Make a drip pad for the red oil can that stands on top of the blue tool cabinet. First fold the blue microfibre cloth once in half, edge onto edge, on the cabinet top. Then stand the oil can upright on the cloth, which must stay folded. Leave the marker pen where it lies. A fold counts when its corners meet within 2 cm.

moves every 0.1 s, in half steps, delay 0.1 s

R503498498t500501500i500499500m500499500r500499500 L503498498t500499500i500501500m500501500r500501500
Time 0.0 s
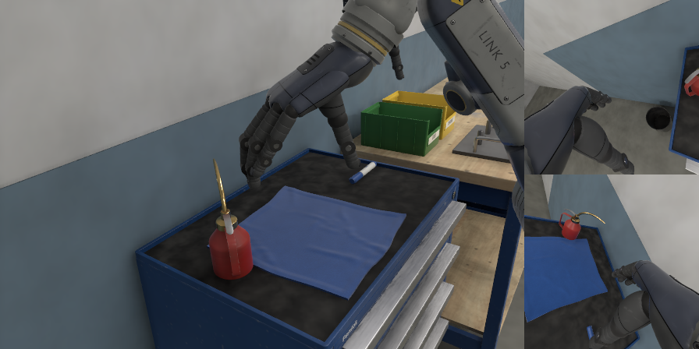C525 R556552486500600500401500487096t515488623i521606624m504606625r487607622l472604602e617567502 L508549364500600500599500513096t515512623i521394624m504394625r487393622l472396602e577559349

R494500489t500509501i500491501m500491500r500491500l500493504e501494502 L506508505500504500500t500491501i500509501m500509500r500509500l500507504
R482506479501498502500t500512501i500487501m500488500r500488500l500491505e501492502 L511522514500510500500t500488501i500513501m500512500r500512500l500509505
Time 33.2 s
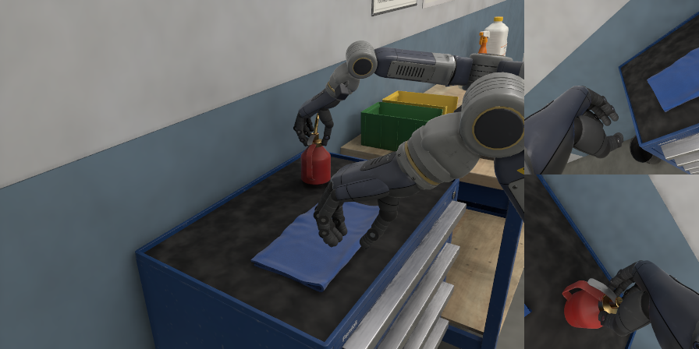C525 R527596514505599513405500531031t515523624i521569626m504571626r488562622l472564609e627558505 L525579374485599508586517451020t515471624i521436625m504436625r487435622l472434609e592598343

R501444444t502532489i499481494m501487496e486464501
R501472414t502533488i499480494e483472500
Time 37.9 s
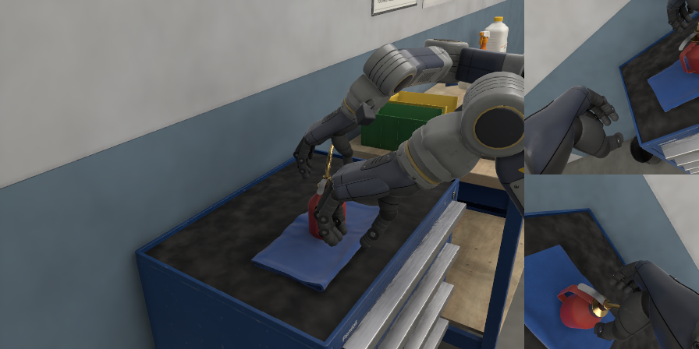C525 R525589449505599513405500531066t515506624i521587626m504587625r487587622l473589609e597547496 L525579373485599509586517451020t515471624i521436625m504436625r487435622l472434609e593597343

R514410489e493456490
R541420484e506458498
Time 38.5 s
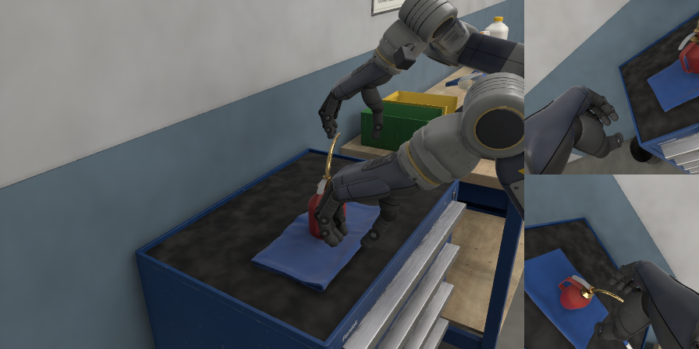C525 R540567445504599513405500531066t515506624i521587626m504587625r487587622l473589609e599537496 L525579373485599509586517451020t515471624i521436625m504436625r487435622l472434609e592598343

R543488490e501504502
R521494494
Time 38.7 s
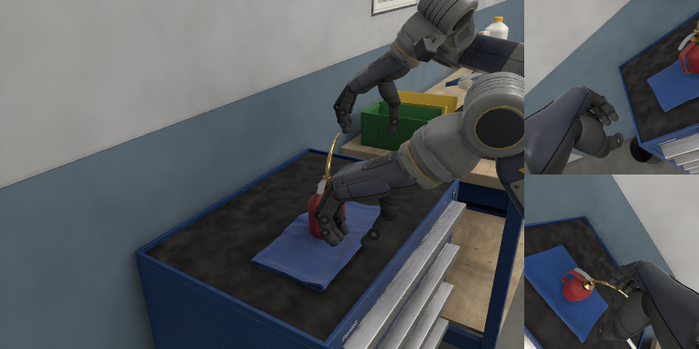C525 R546565444504599513405500531066t515506624i521587626m504587625r487587622l473589609e600538496 L525579374485599509586517451020t515471624i521436625m504436625r487435622l472434609e592598343

hold
hold
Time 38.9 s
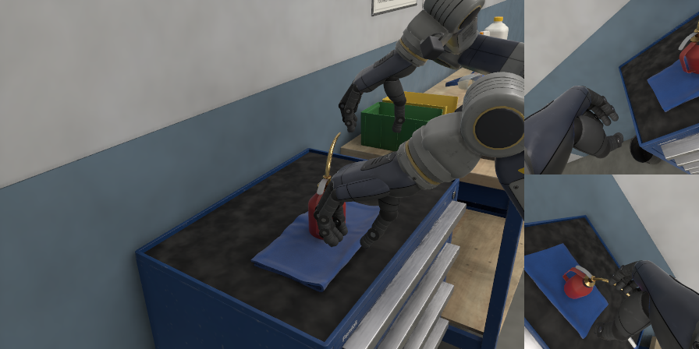C525 R547565444504599513405500531066t515506624i521587626m504587625r487587622l473589609e600538496 L525579373485599509586517451020t515471624i521436625m504436625r487435622l472434609e592598343

hold
hold
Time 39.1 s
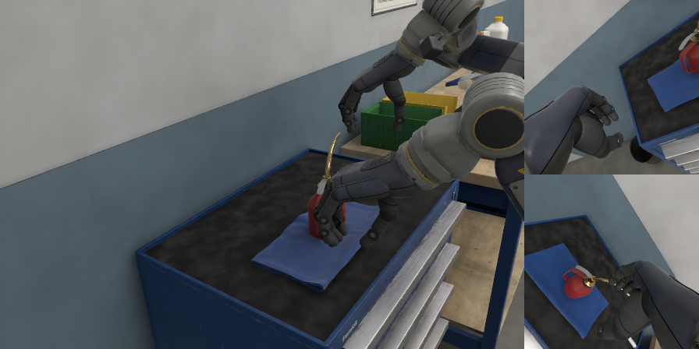C525 R547565444505599513405500531066t515506624i521587626m504587625r487587622l473589609e600538496 L525579373485599509586517451020t515471624i521436625m504436625r487435622l472434609e592598343

hold
hold
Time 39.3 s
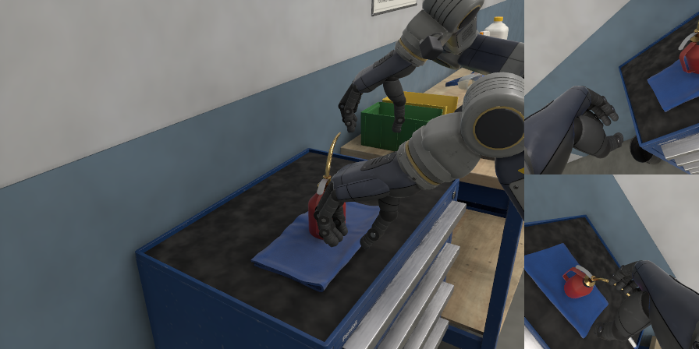C525 R547565444505599513405500531066t515506624i521587626m504587625r487587622l473589609e600538496 L525579373485599509586517451020t515471624i521436625m504436625r487435622l472434609e593598343

R503498498
hold
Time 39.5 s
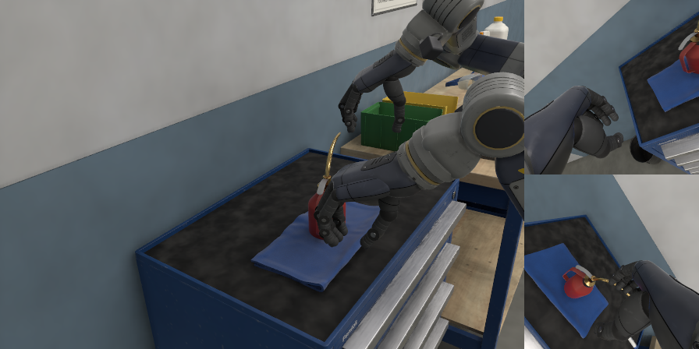C525 R547565444505599513405500531066t515506624i521587626m504587625r487587622l473589609e600538496 L525579373485599509586517451020t515471624i521436625m504436625r487435622l472434609e593598343

hold
hold
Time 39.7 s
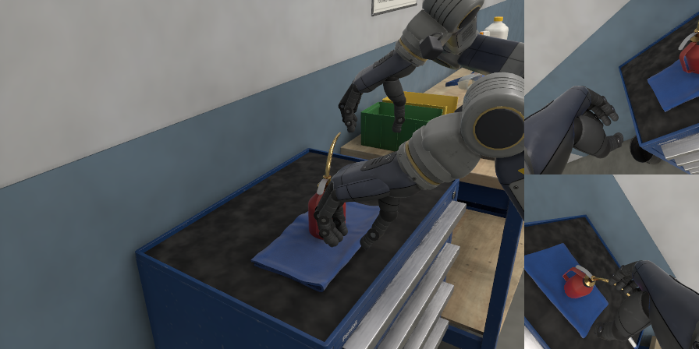C525 R547565444505599513405500531066t515506624i521587626m504587625r487587622l473589609e600538496 L525579373485599509586517451020t515471624i521436625m504436625r487435622l472434609e592598343

done
